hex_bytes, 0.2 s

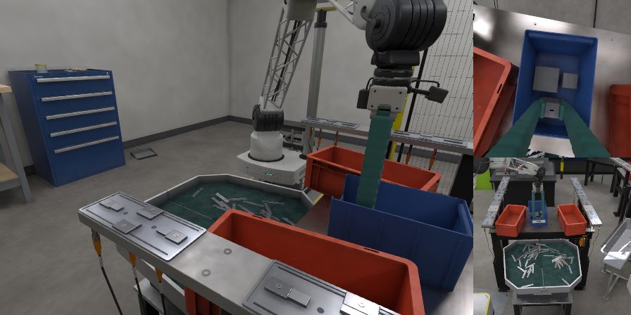R 289 355 512, 0 100 0, -54 0 -84, 38. Camera 510, 0 36 93, 100 -1 0

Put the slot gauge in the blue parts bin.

7F97FB826800800800B4D
